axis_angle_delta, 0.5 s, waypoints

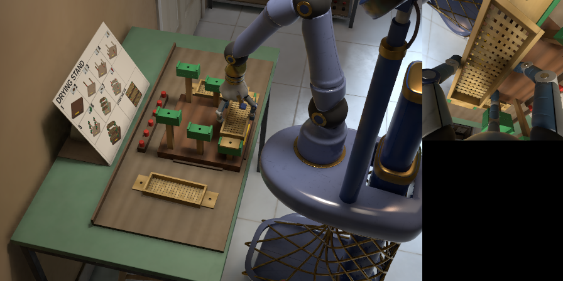R 366 -60 129, 2 0 -100, 99 12 2, 86, tips 0 -66 146, 38 25 147, -33 25 146. Base. Camera -33 1188 1420, 24 -63 -74, -93 -36 0

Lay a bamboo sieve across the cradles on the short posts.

position: 0.0 0.0 0.0; gripper: 10.5; thumb: 0.0 -0.8 0.0; index: 1.4 0.6 0.0; middle: -1.5 0.5 0.0
base: 0.0 0.0 0.0
